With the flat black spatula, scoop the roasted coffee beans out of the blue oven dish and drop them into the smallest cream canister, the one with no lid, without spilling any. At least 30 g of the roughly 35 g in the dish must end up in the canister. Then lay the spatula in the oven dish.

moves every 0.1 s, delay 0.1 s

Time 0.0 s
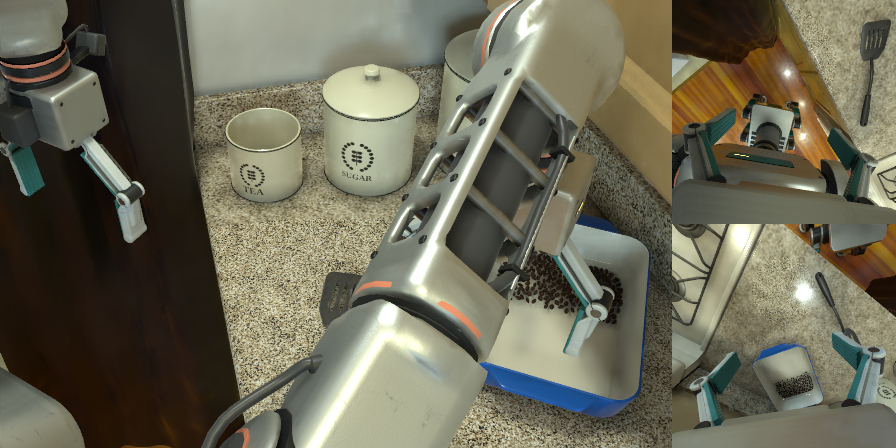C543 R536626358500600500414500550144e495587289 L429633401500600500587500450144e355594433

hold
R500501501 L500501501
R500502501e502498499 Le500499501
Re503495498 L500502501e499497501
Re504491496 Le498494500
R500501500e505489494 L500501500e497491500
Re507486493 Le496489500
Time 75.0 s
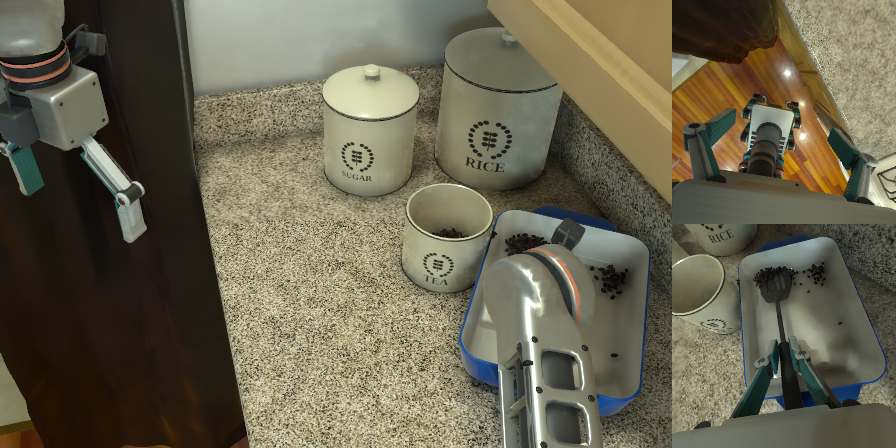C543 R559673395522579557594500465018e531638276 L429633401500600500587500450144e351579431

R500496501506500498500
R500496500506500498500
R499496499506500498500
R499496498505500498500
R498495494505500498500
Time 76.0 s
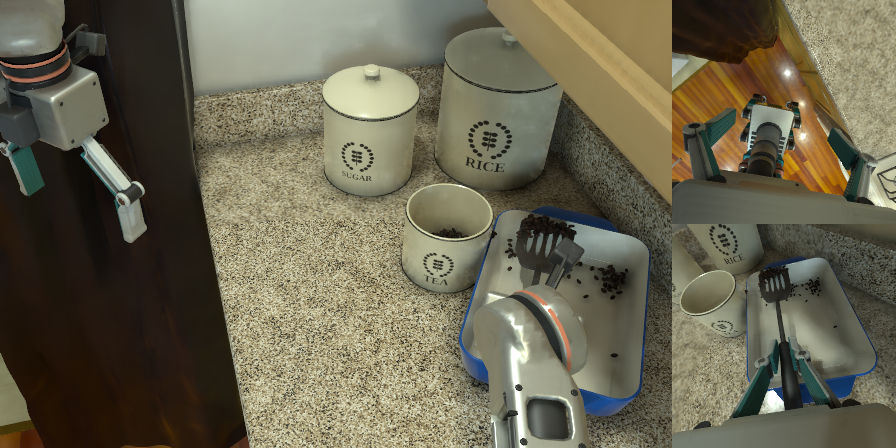C543 R558669390525570567594500465018e528637265 L429633401500600500587500450144e351579431

R484472492500506500500
R472470500500511500500
R460475506500517500500
R452481511499520500500
R450486513499523501500
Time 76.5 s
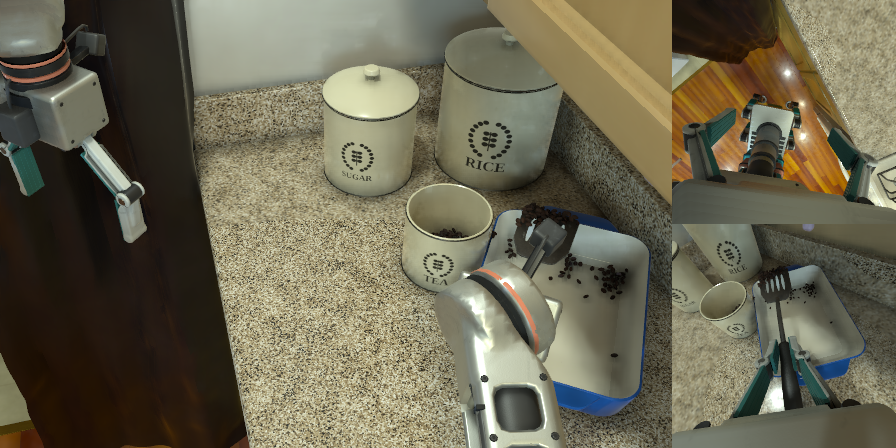C543 R550658388532570564589500455018e528635265 L429633401500600500587500450144e351579431

R450488515499523501500e513496563
R455491514500518500500e509493559
R458494512500512500500e506492548
R460497511e502492542
R459499513e501491538
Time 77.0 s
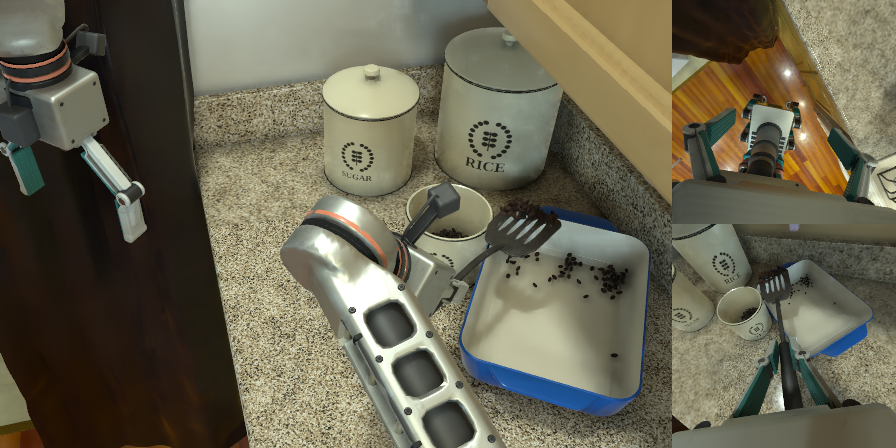C543 R529653393549571551572500431018e533633290 L429633401500600500587500450144e351579431

R457499516
R455499518
R455499520
R459498519498500501500
R474490516493500506500
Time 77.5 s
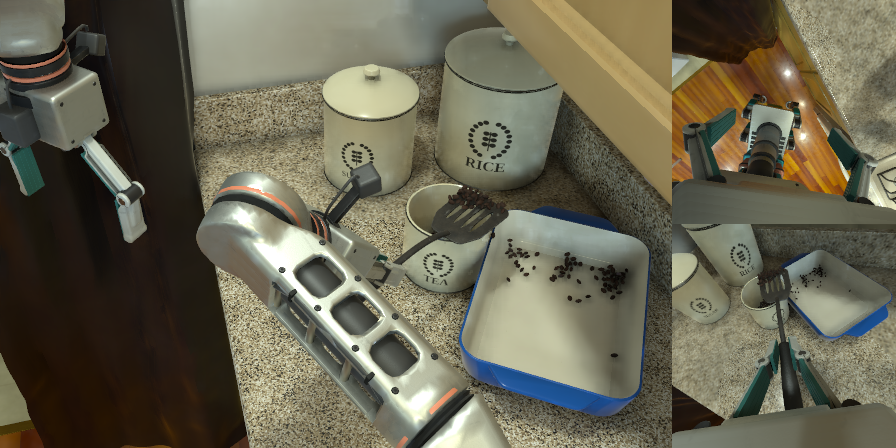C543 R513653399549571550571500430018e532629304 L429633401500600500587500450144e351579431

R491478512488500511500
R505468511485500516500
R511465511483500517500
R514465514483500517500
R515466516483500517500
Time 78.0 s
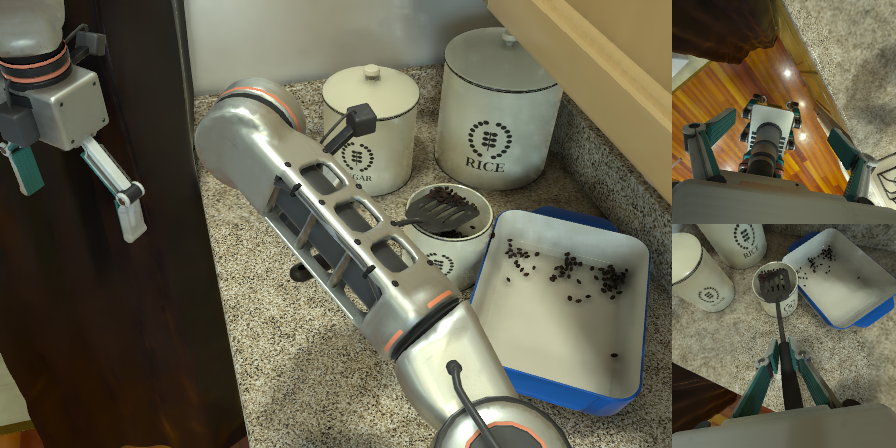C543 R508644405537585537571500430018e529618316 L429633401500600500587500450144e351579431

R516466518484500517500
R516469518484500516500
R515473517487500513500e475465530
R512480514490500510500
R508487508
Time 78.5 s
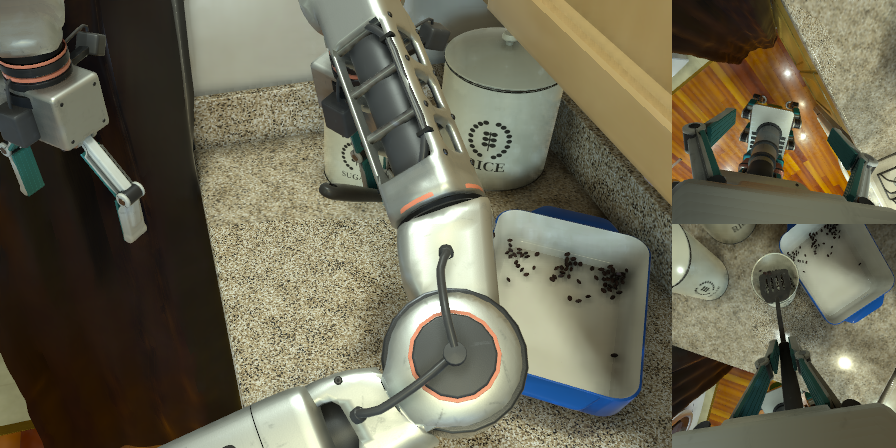C543 R514631412513598513572500430018e520604329 L429633401500600500587500450144e351579431

hold
hold
R501499500500500500500
hold
R500500499
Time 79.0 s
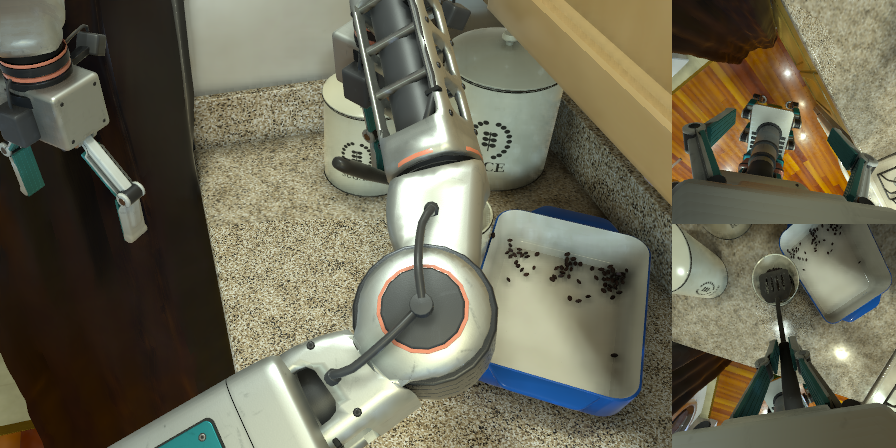C543 R516628414508599509572500430018e517599333 L429633401500600500587500450144e351579431

R496503496502500498500
R491506491506500494500
R484511484511500489500
R479514478515500486500
R482517473516497485500
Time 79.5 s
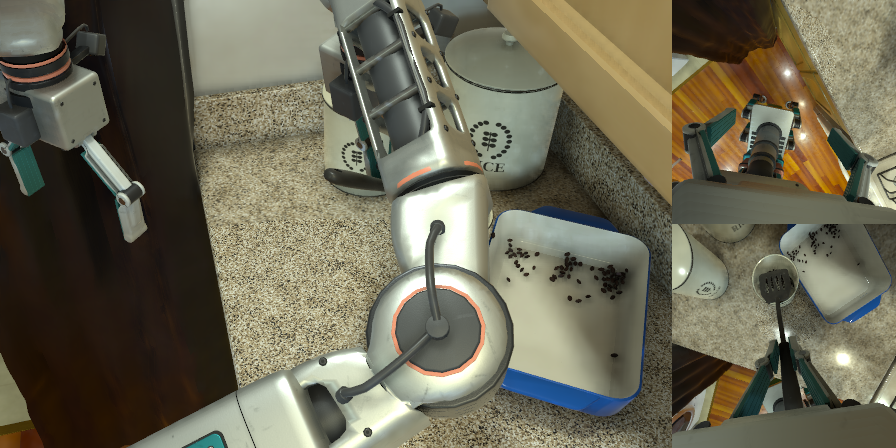C543 R513630411517597517572500430018e522604325 L429633401500600500587500450144e351579431

R491518470516492487500
R510514469512484490500
R529509469507477495500
R544504472503472498500
R551502476501470499500
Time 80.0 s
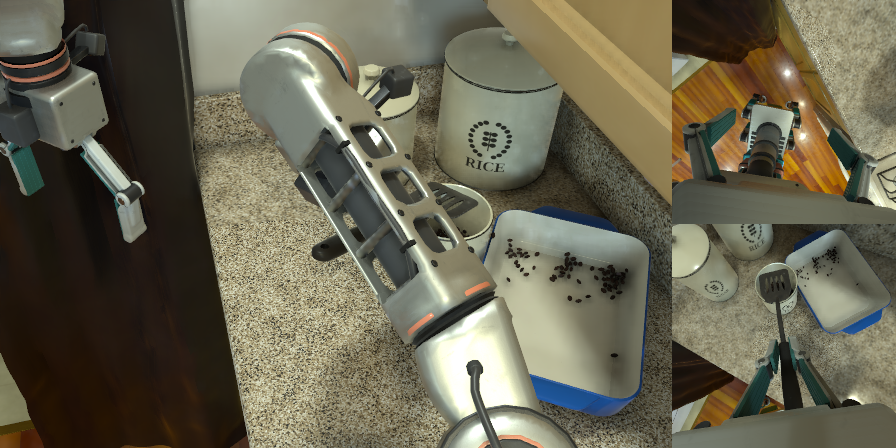C543 R515636399525588539584500445018e531619304 L429633401500600500587500450144e351579431

R552500481500470499500
R549498486500473499500
R539498491499478499500
R527498495499485499500
R515499498499491499500
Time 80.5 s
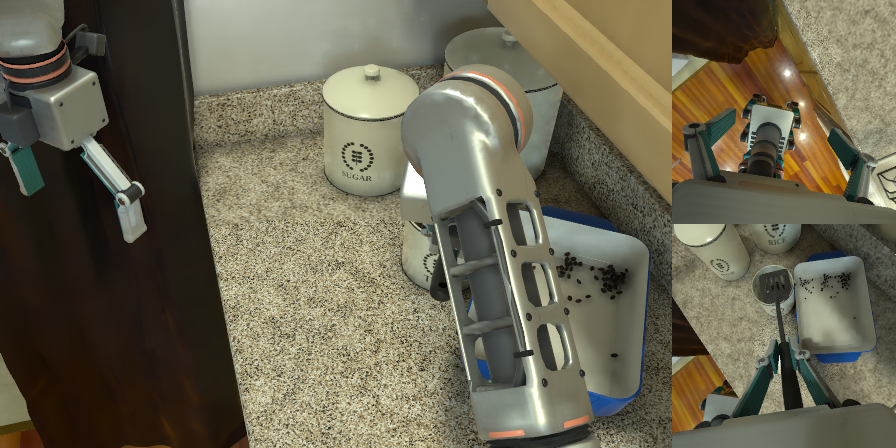C543 R533636392509588546598501480018e533627294 L429633401500600500587500450144e351579431

hold
hold
hold
R500500499500503500500
R500500497500506500500
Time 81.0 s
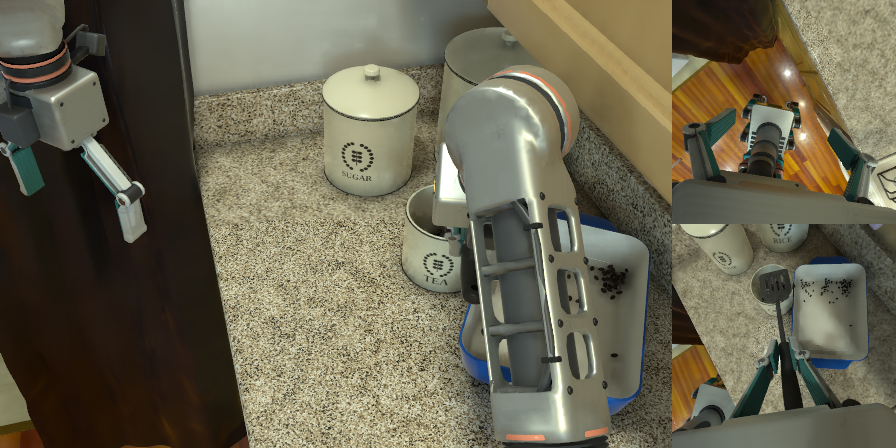C543 R537636392506589546599500487018e533628294 L429633401500600500587500450144e351579431

R500500493500512500500
R499501490501517500500
R499502489501521500500
R499503490501523500500
R501506493501523500500
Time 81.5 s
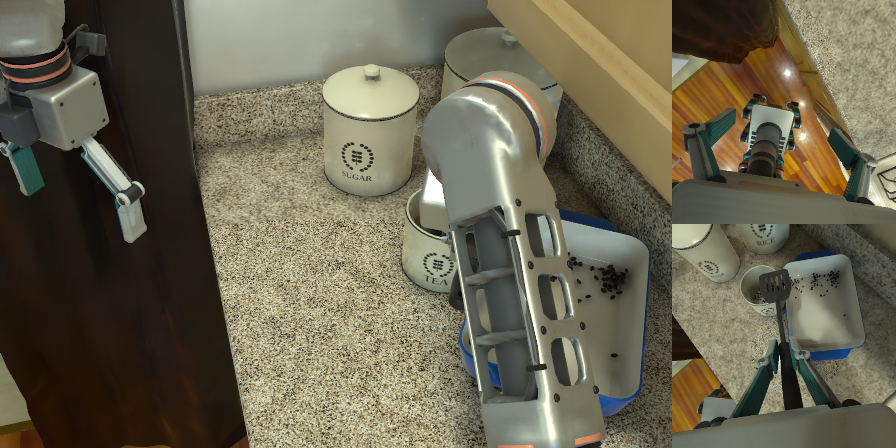C543 R537636389514588544595500470018e533627291 L429633401500600500587500450144e351579431

R502508496501523499500
R503512500502524499500
R504518503502524498500
R505533505504523497500
R505548505504520496500
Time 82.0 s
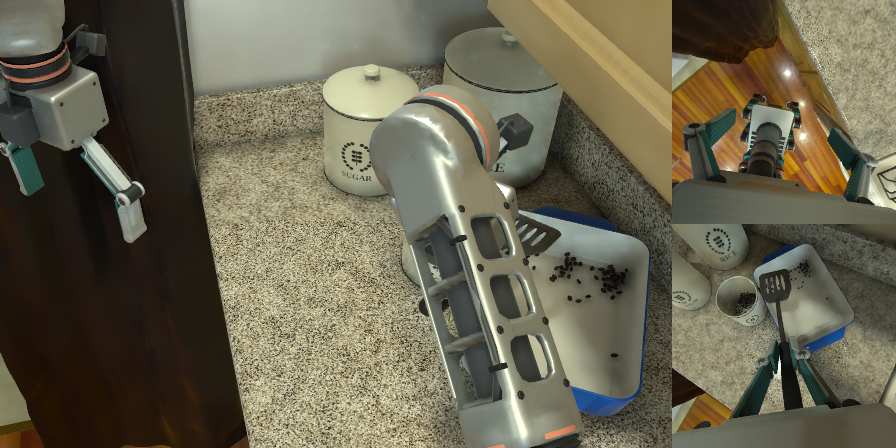C543 R538640387530587538579500439018e532626291 L429633401500600500587500450144e351579431

R504556503503514497500
R503554501501508499500
R501544500
R500535499499501502500
R500527499
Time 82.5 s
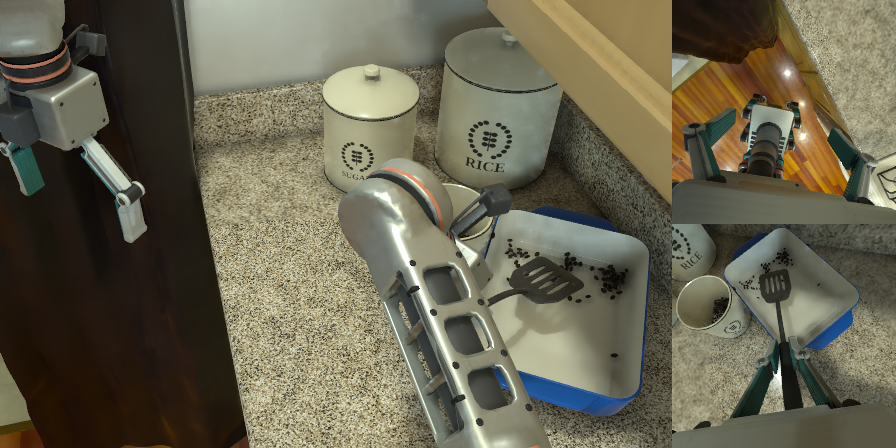C543 R540661389540585534565499424018e533633289 L429633401500600500587500450144e351579431

R502522501
R506515507
R512507514
R516502518
R518501519
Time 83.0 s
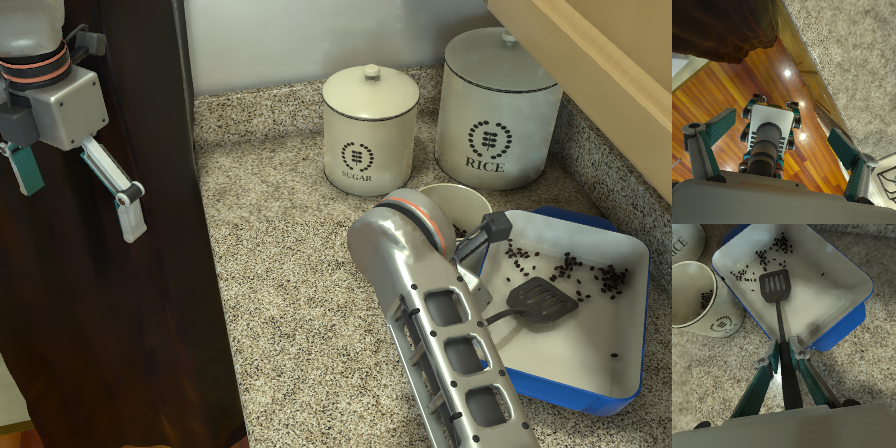C543 R541670390539586533565500424018e533636289 L429633401500600500587500450144e351578431

R519503519501500499500e500500515
R518504518
R517506518502500498500
R515506517502500497500
R517507511502500497500
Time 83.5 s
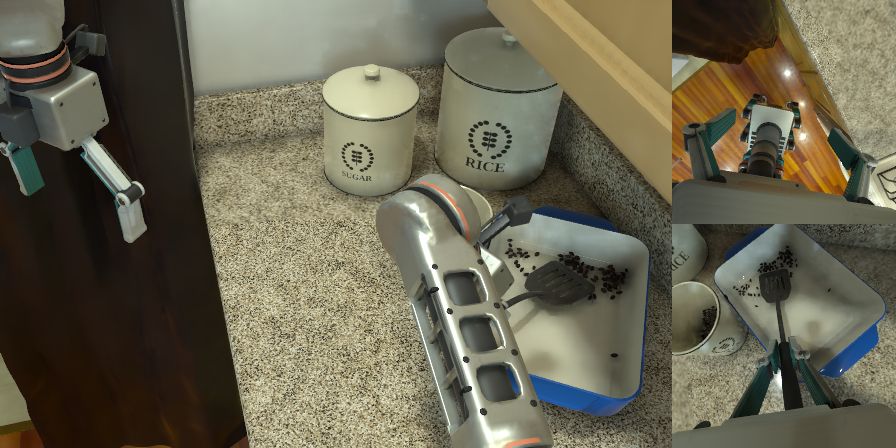C543 R549671398540585534565500424018e533637295 L429633401500600500587500450144e351578431

R520506504502500497500
R522505496502500498500
R524504491502499499500
R528502486501493499500
R531502482500485499500
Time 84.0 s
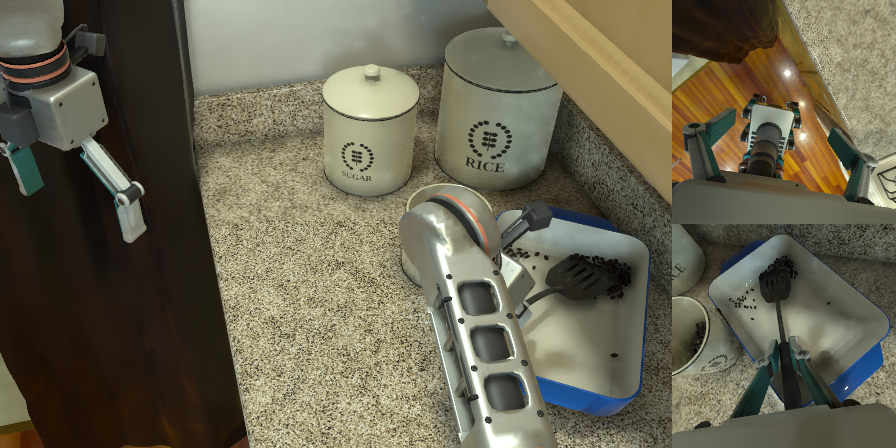C543 R557673400543582537565500424018e533639294 L429633401500600500587500450144e351578431

R533501480500480499500
R532500480500477500500
R532500484500477500500
R530500487500477499500
R525500492501479499500
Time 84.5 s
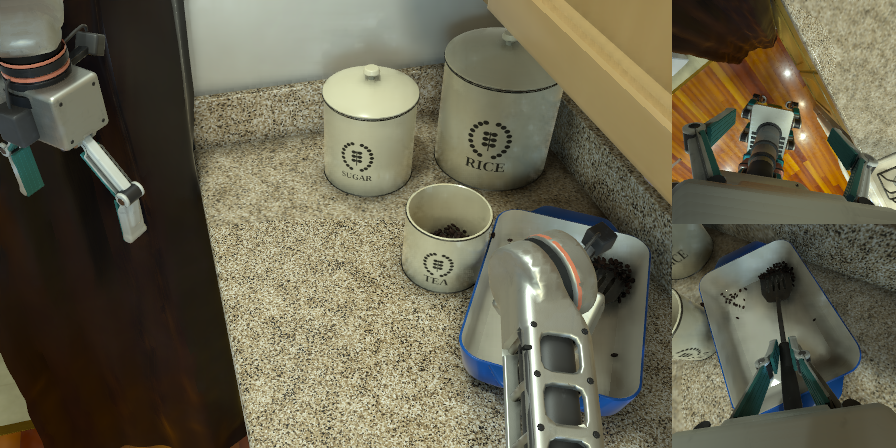C543 R571674391530582548585500448018e532639280 L429633401500600500587500450144e351579431

R519501496501482499500
R511500501501488499500
R506500505
hold
hold
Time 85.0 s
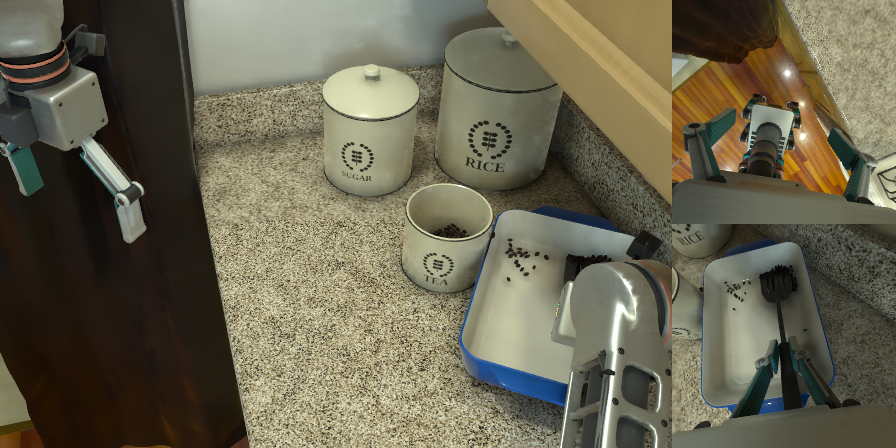C543 R578674389520582553594499466018e532640280 L429633401500600500587500450144e351578431

hold
hold
hold
hold
hold
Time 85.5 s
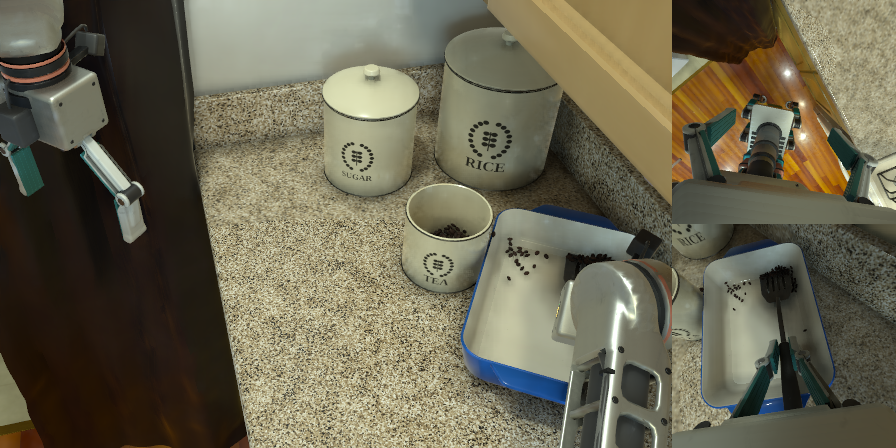C543 R578674390520582554594499466018e532640280 L429633401500600500587500450144e351578431

R500500501
R499500500
R499499499502500500500
R498498498
R499496498503500499500
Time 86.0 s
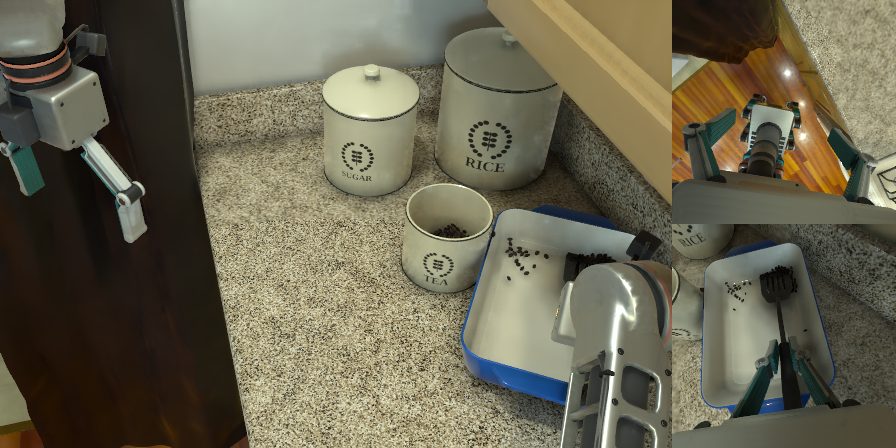C543 R578674389520581555594499466018e531640278 L429633401500600500587500450144e351578431

R499496499504500499500
R500496499505500498500
R500496500505500498500
R500496500505500498500
R500496500506499498500
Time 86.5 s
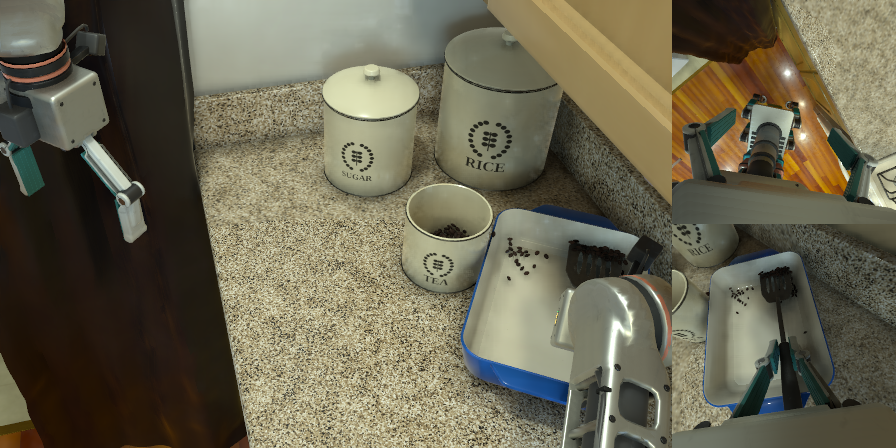C543 R578672389522577560594499466018e531640275 L429633401500600500587500450144e351578431

R500496499506500498500
R499495497506500498500
R496494494505500498500
R494494490504500499500
R492491487503500499500
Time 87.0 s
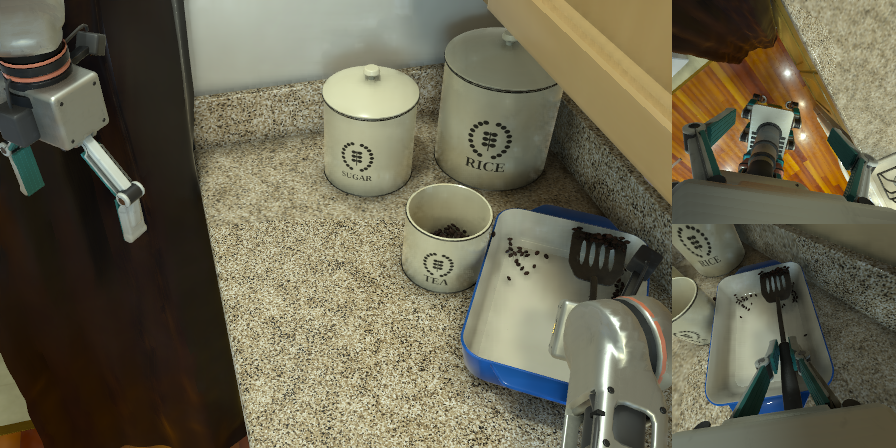C543 R577670388524572565594499466018e529638268 L429633401500600500587500450144e351578431

R491487486
R485482486501501500500
R477478488501502500500
R464478495500507500500
R451480505500512500500
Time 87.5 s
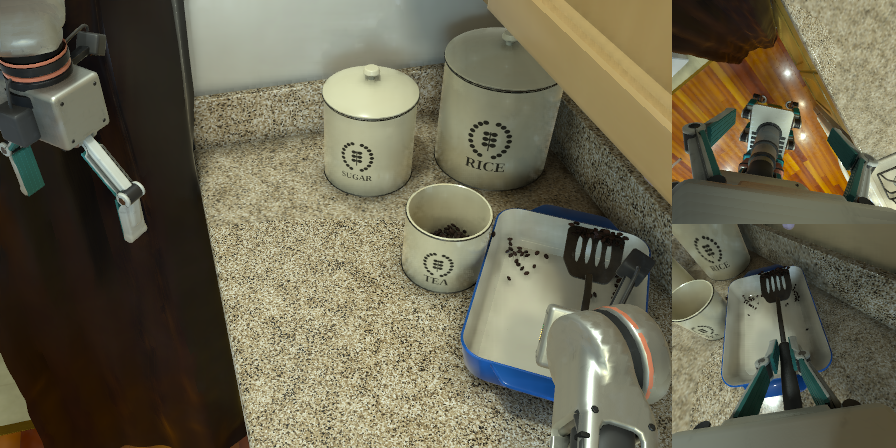C543 R571664382526570566593499464018e527636262 L429633401500600500587500450144e351578431

R442484514500516500500
R438485518500518500500
R438486519500519501500e513504543
R438485519500519501500
R440486519499517501500
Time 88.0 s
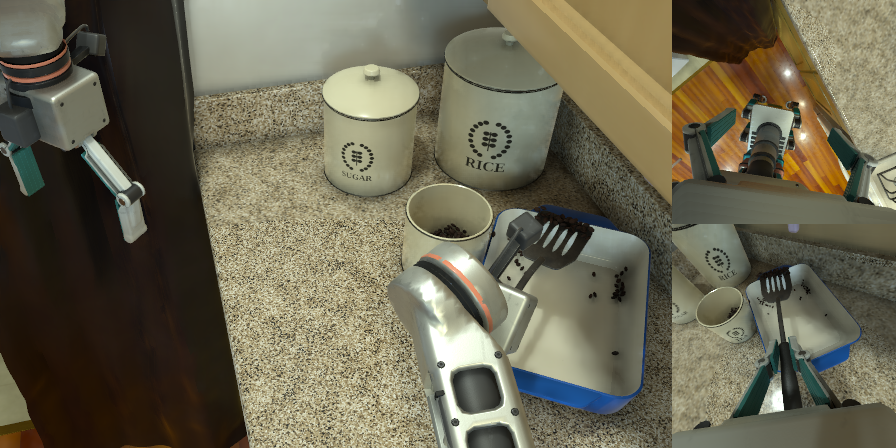C543 R544656388542571557580500440018e530636272 L429633401500600500587500450144e351578430

R442488519499513501500
R445492519499508501500
R448495518
R450498517499501500500
R452499516
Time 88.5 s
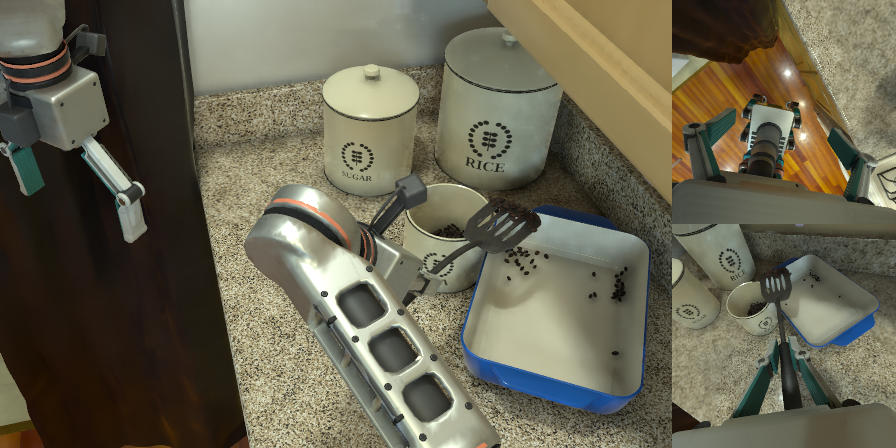C543 R523653395548571551572500431018e533635293 L429633401500600500587500450144e351578431

R454500516
R459498516498500501500
R474488514494500506500
R491477513488500511500
R505468512484499516500
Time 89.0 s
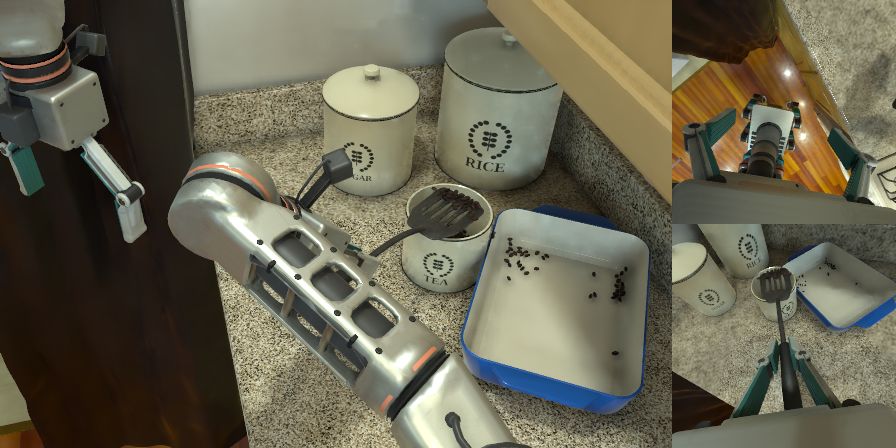C543 R506651402546575547572499430018e531629311 L429633401500600500587500450144e351578431

R510466513483499517500
R513465514483500517500
R514466516483500516500
R516466517483500516500
R518469518484500516500e475458531
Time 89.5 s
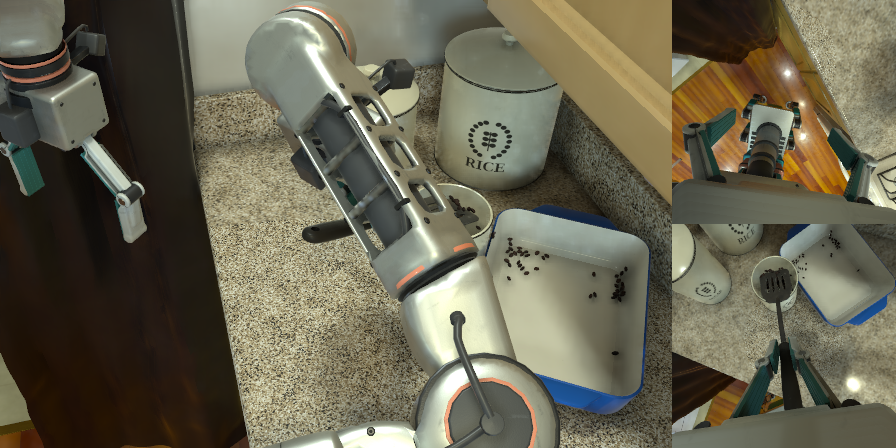C543 R511637408524594525573499431018e527614321 L429633401500600500587500450144e351578431

R517474517487500514500e475459527
R514480514491501510500e478467521
R508487508495501505500e485479512
R504494503
R501499500500500500500
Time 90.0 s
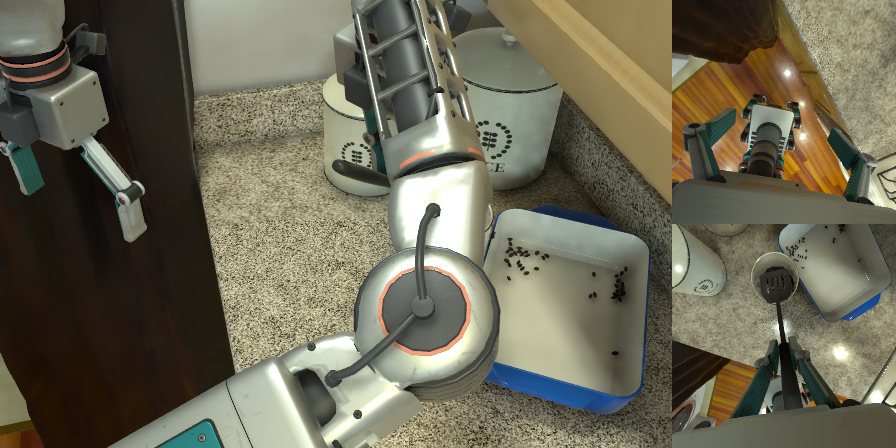C543 R516628414508599508572500431018e517599332 L429633401500600500587500450144e351578431

hold
hold
hold
R496502496502500498500
R491506492505500495500
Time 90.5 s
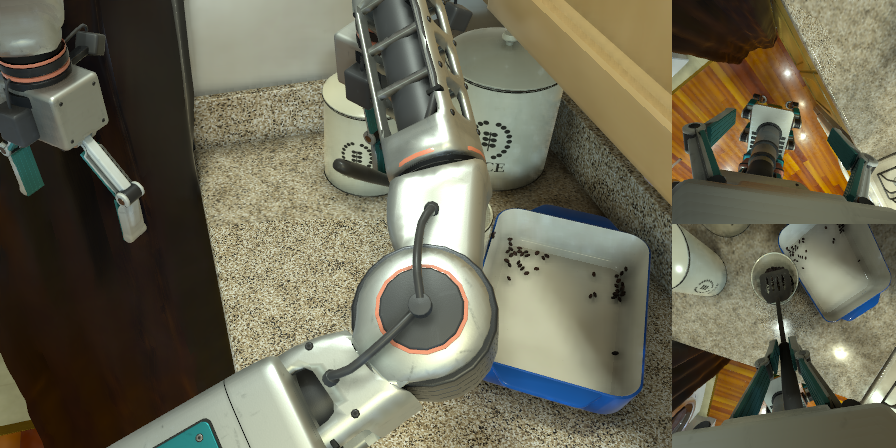C543 R517628413508599508573500431018e517599332 L429633401500600500587500450144e351579431

R484512485510500490500
R479516478515500486500
R482518473517496485500
R492518471516492486500
R511515470512484490500
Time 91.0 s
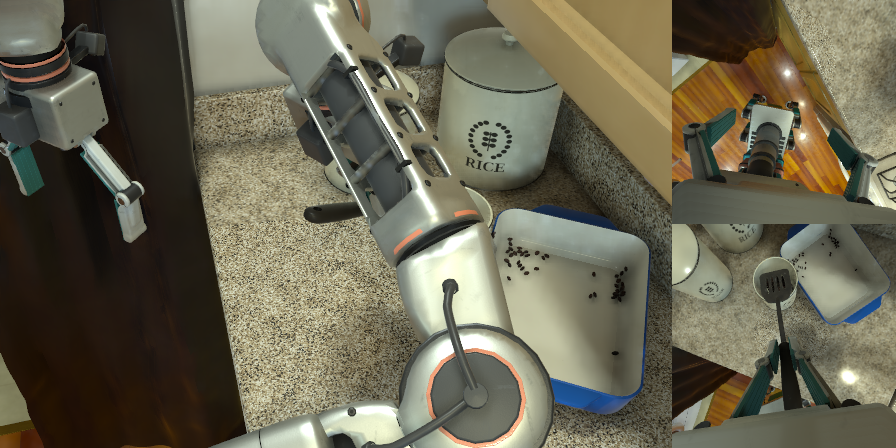C543 R510634406525593527574500432018e524605320 L429633401500600500587500450144e351579431

R529511471508477495500
R544506473504472498500e516548449
R552502476501470499500
R552499482500471499500
R549496487499472499500
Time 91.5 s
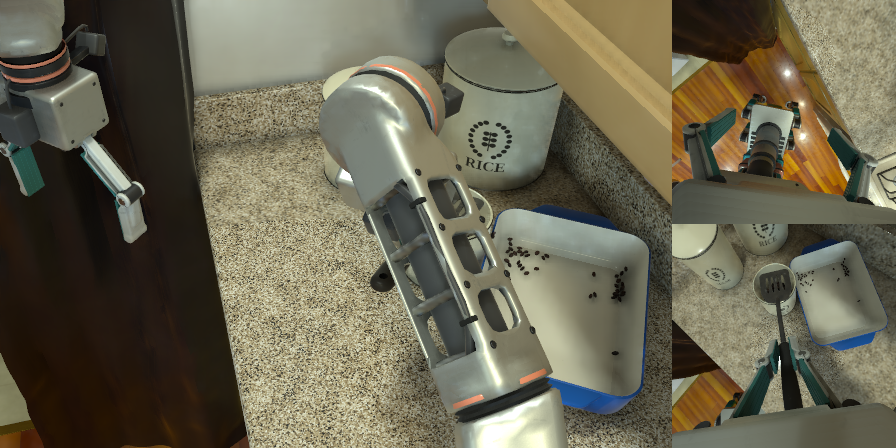C543 R527637394515588544594500467018e532625296 L429633401500600500587500450144e351579431

R539496492499478499500
R529496496499484499500
R517498499
hold
R502500500500499500500
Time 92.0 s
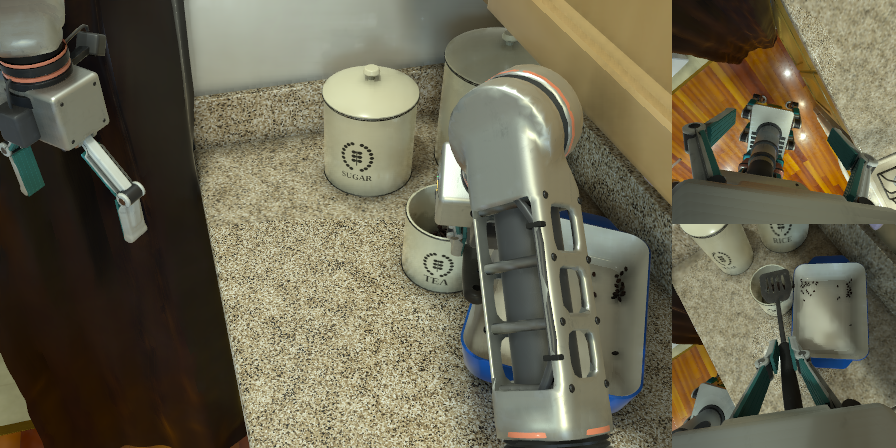C543 R538636392506589545599500488018e533628294 L429633401500600500587500450144e351579431

hold
hold
hold
R502500495500502500500
R506501489500505500500
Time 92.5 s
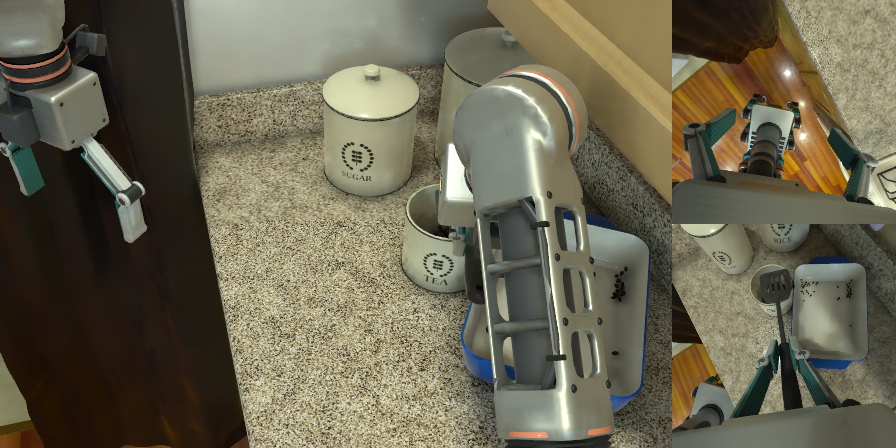C543 R538636392505589545599500489018e533628294 L429633401500600500587500450144e351579431

R513503478501509500500
R518508469502512500500
R521520467504513499500
R521533469505512499500
R517548477506509499500
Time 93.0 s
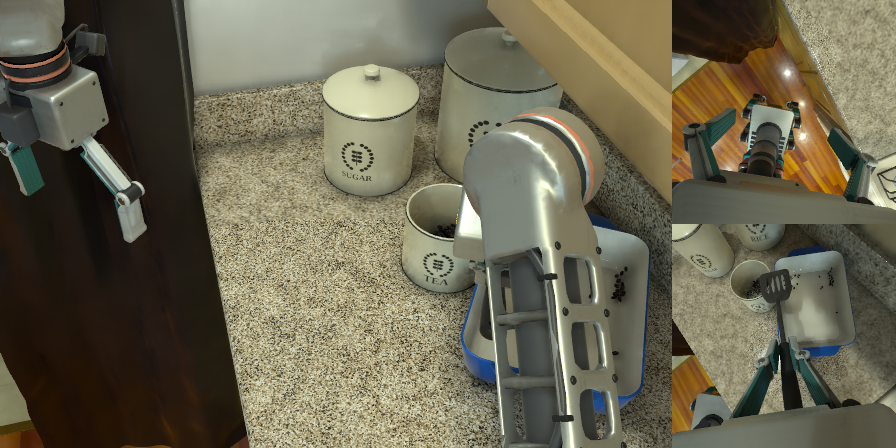C543 R545642381514587547596500473018e532631280 L429633401500600500587500450144e351579431

R513556483505506499500
R506555490502503499500
R502547494500502500500
R499537498498501501500
R499530500
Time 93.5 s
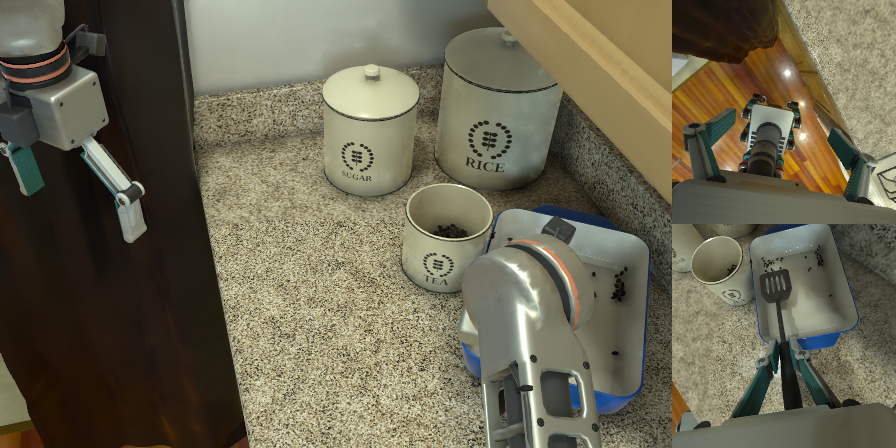C543 R549661376517585549594500467018e528635266 L429633401500600500587500450144e351579431

R499522504
R500516509
R501509516500501500500
R504504522500502499500
R505501526
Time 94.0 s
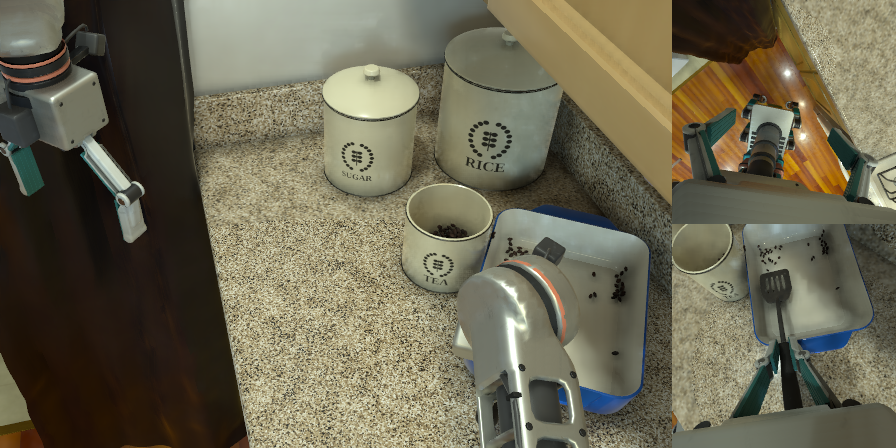C543 R549669379517586548594500466018e529637267 L429633401500600500587500450144e351579431

R506501528500503500500e507504529
R504501529500503500500
R503501529500505500500
R496501530499509500500
R489501532500516500500
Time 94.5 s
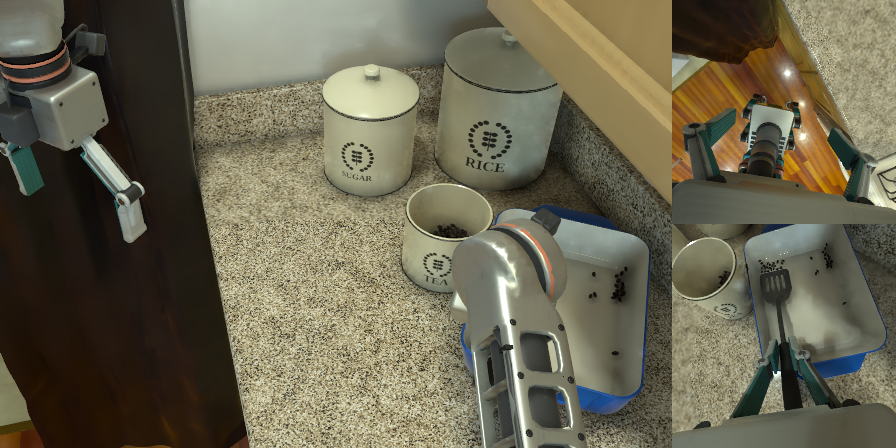C543 R551670391520586547592500462018e531639279 L429633401500600500587500450144e351578431

R484501531500521500500
R483500528500523500500
R488499523500522500500
R496499518500520500500
R506500509500514500500
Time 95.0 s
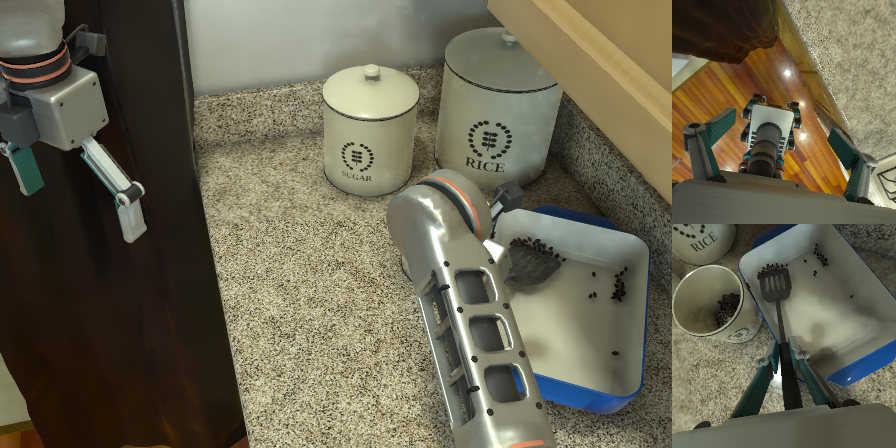C543 R545670403533586539577500436018e533639296 L429633401500600500587500450144e351578431

R515501499501508499500
R520505491502503498500
R522508487504500497500
R522510488504500496500
R522508489504500496500
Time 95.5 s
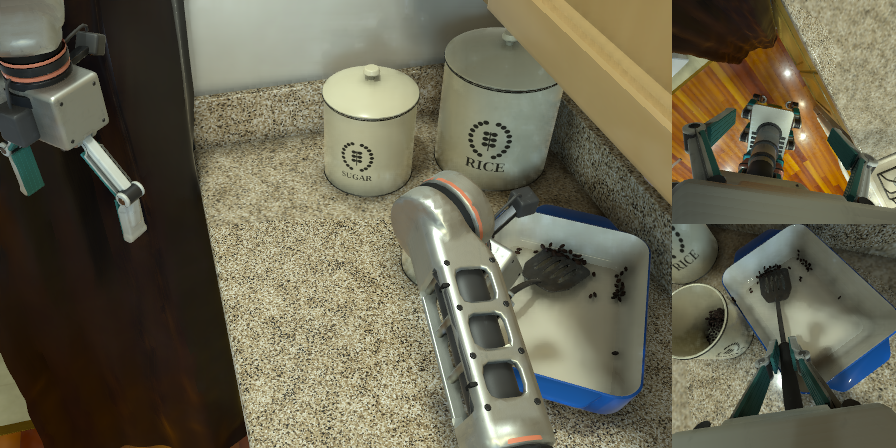C543 R551672402538584538571500429018e533640298 L429633401500600500587500450144e351578431

R518502491
R513495490
R505489487501499499500
R501486481500497499500
R505487468500491500500
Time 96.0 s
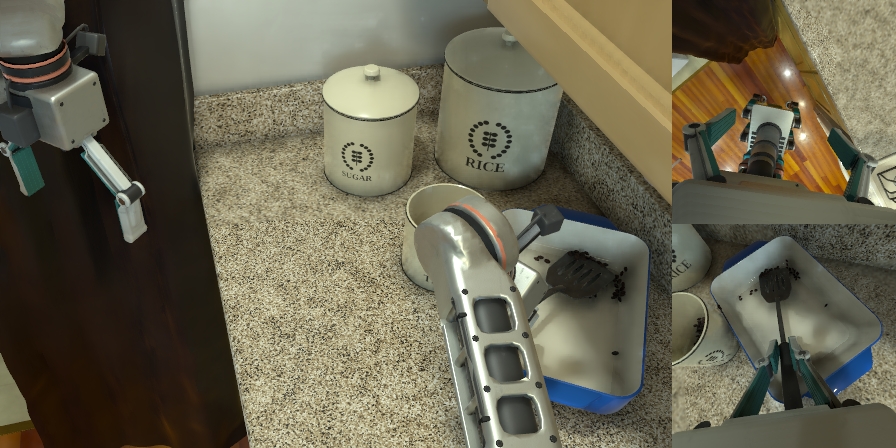C543 R557671397541582541571500429018e533641290 L429633401500600500587500450144e351578431

R515490456499485501500
R524493449499479501500
R530493449499477501500
R532492451498476501500
R531491454497478501500
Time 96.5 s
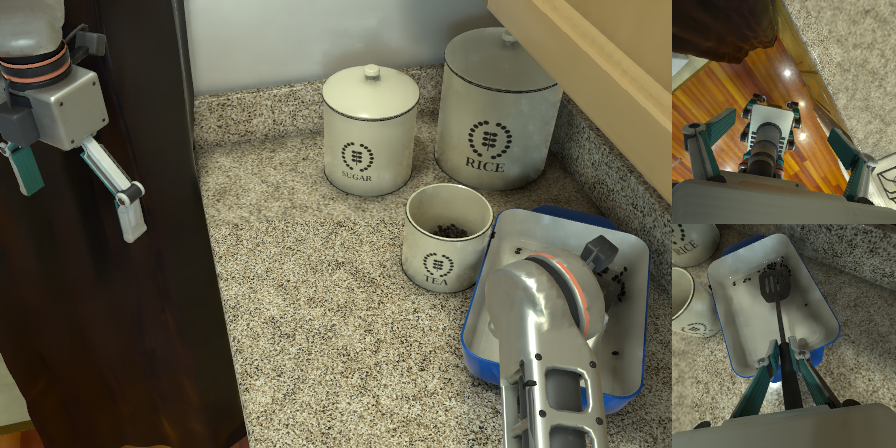C543 R566667377527583549588500452018e529636266 L429633401500600500587500450144e351578431

R524493461496483502500
R514498469495490502500
R506506481496495501500
R503513491
R504513504
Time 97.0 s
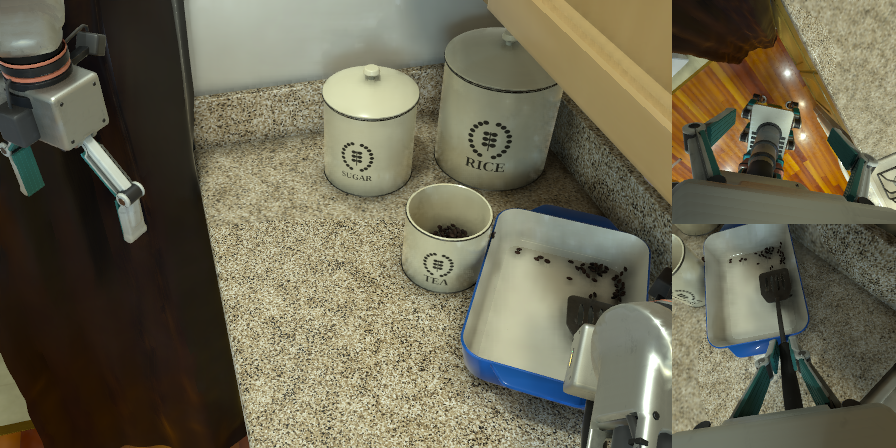C543 R573667365517586548594500467018e527634261 L429633401500600500587500450144e351578431

R506509515
R508504523
R509502525501500499500
R509503524502500499500
R509505523503500498500
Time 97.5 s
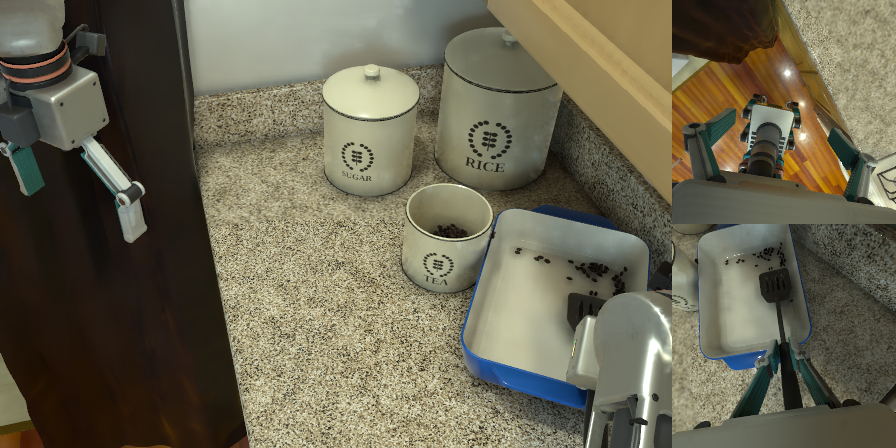C543 R576670372517586548595500467018e529636266 L429633401500600500587500450144e351578431

R509506524504501498500
R509506524504501498500e504503515
R508506524
R506505524503500499500
R503504522
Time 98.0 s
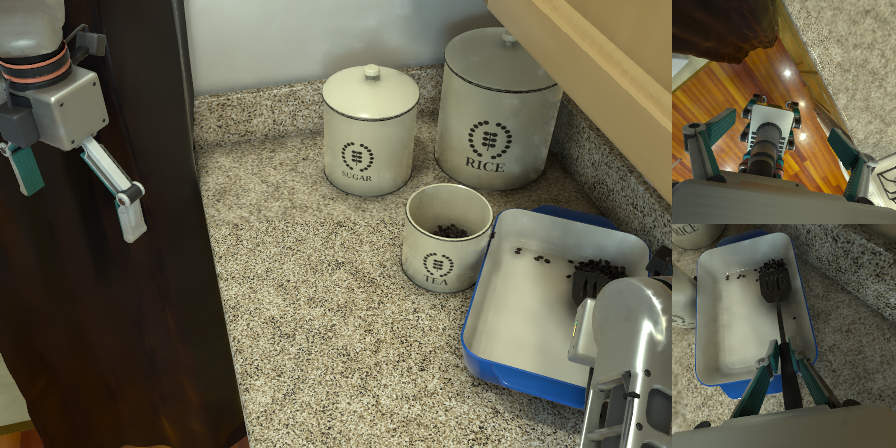C543 R580673383519583552594500467018e531639276 L429633401500600500587500450144e351579431

R499503519502500499500
R495502515
R493502513
R493501510501500500500
R496500508
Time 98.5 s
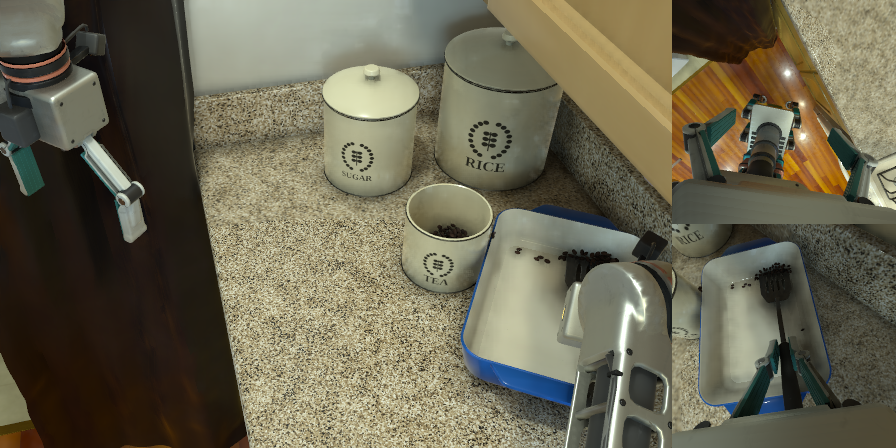C543 R578674389519582553594499467018e532640280 L429633401500600500587500450144e351579431

hold
hold
hold
hold
hold
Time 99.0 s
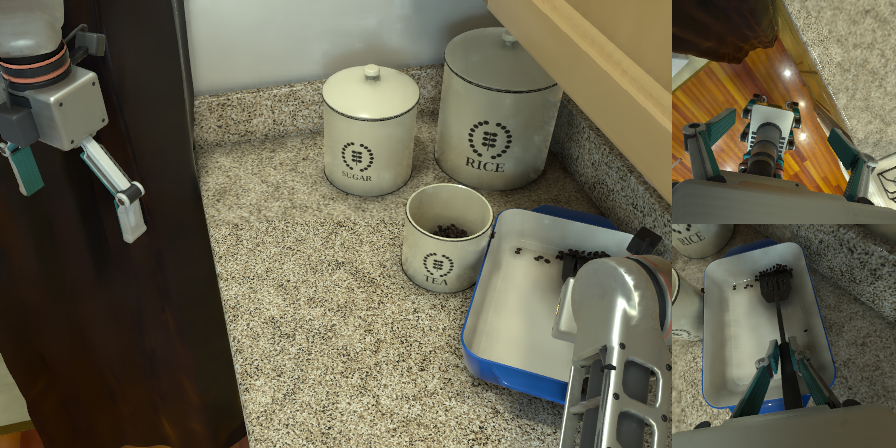C543 R578674390519582553594500466018e532640281 L429633401500600500587500450144e351579431

hold
hold
R500501501
R499501500
R499500498502499499500
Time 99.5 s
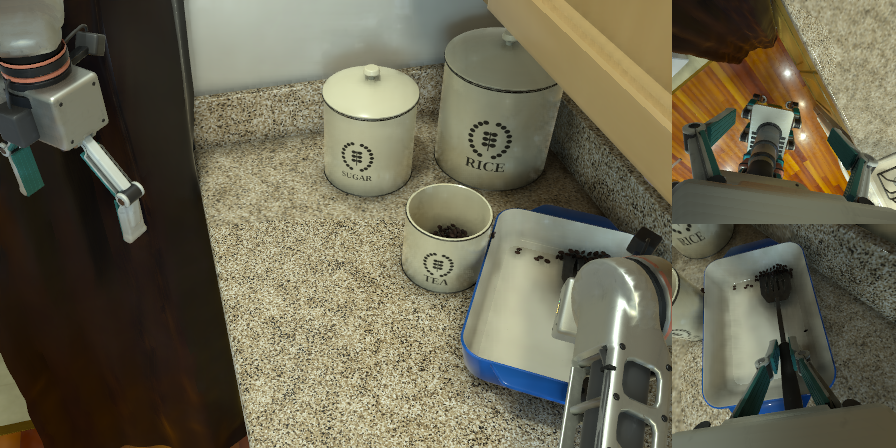C543 R578674390519582553594500466018e532640281 L429633401500600500587500450144e351579431

R499498497503499499500
R499496497503499499500
R500496498504500499500
R500496499504500499500
R500496499505500498500
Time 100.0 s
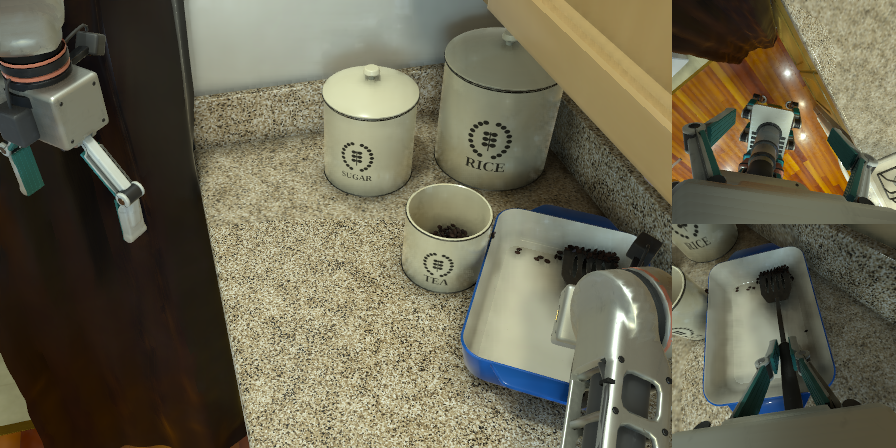C543 R577673389520580557594500467018e531640278 L429633401500600500587500450144e351579431

R500496500506500498500
R500496500506500498500
R500496500506500498500
R499495498505500498500
R497495495505500498500
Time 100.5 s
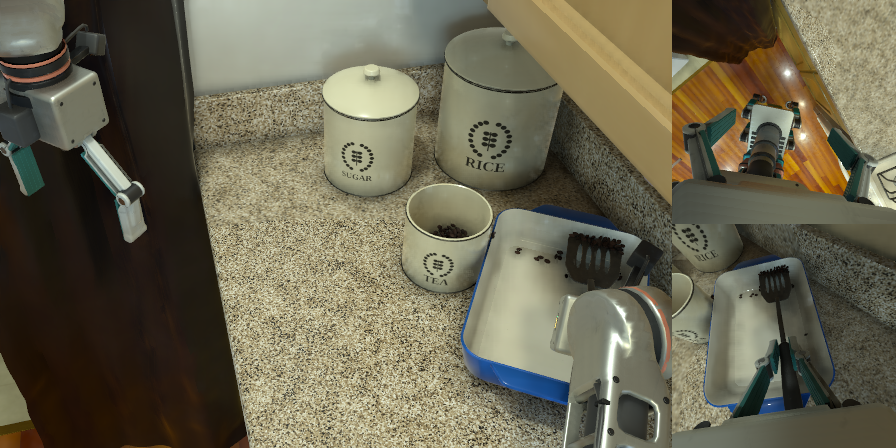C543 R577671389523574563594499467018e530640272 L429633401500600500587500450144e351579431

R495493491505500499500
R493491487
R492488485502500500500
R487483485501500499500
R481479487501502499500
